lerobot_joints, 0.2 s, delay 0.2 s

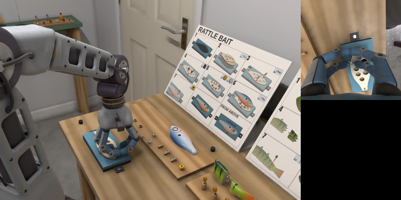R joints -34 -14 134 -6 66 -132, 544 124 24, -2 -14 -99, -98 18 0, 0, tips 18 -8 130, 18 4 131, -18 17 131, -18 -16 130. Torso joints 175. Camera 292 -506 589, 43 75 -50, 87 -49 0
{"j1.pos": -34.2, "j2.pos": -14.1, "j3.pos": 134.2, "j4.pos": -6.2, "j5.pos": 65.6, "j6.pos": -132.3, "grip.pos": 0, "thumb_x.pos": 18.4, "thumb_y.pos": -8.2, "thumb_z.pos": 130.4, "index_x.pos": 18.4, "index_y.pos": 4.1, "index_z.pos": 130.6, "middle_x.pos": -18.4, "middle_y.pos": 16.5, "middle_z.pos": 131.0, "ring_x.pos": -18.4, "ring_y.pos": -16.2, "ring_z.pos": 130.4, "t1.pos": 175.3}

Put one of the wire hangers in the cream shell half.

{"j1.pos": -34.3, "j2.pos": -14.1, "j3.pos": 134.2, "j4.pos": -6.2, "j5.pos": 65.6, "j6.pos": -132.2, "grip.pos": 6, "thumb_x.pos": 18.4, "thumb_y.pos": -15.3, "thumb_z.pos": 131.0, "index_x.pos": 18.4, "index_y.pos": 13.7, "index_z.pos": 130.6, "middle_x.pos": -18.4, "middle_y.pos": 18.0, "middle_z.pos": 130.0, "ring_x.pos": -18.4, "ring_y.pos": -17.7, "ring_z.pos": 129.9, "t1.pos": 175.3}
